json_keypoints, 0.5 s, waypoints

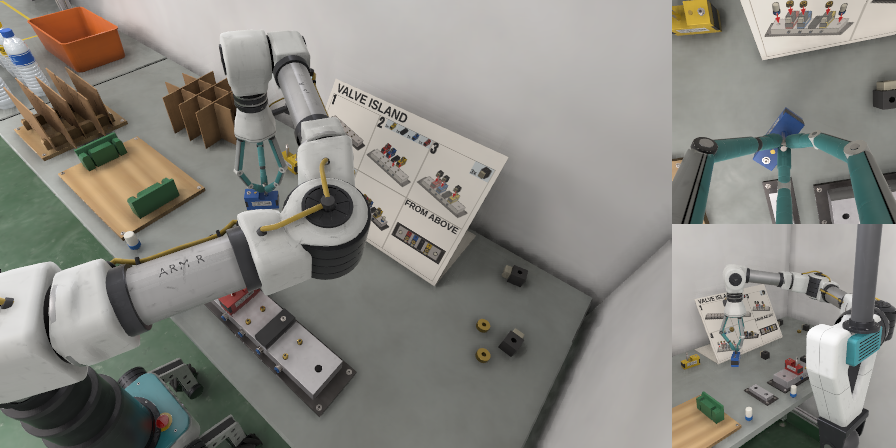R 546 -54 115, 0 0 -100, -65 -76 0, 2, tips 0 -8 198, 6 5 198, -5 3 198. Base. Camera 172 -570 696, 51 42 -75, 65 -76 2
{"arm": {"points": [546.5, -54.2, 235.1, 553.4, -45.4, 115.1, 539.2, -62.0, 115.1], "thumb": [0.0, -8.3, 198.1], "index": [5.7, 4.8, 198.5], "middle": [-5.2, 3.4, 198.3]}, "base": [0.0, 0.0, 0.000]}

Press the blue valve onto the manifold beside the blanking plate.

{"arm": {"points": [530.2, -91.2, 242.5, 558.6, -76.5, 122.3, 500.2, -106.5, 122.7], "thumb": [0.0, 20.6, 185.1], "index": [-29.0, -20.1, 176.6], "middle": [28.3, -16.4, 178.4]}, "base": [0.0, 0.1, 0.000]}
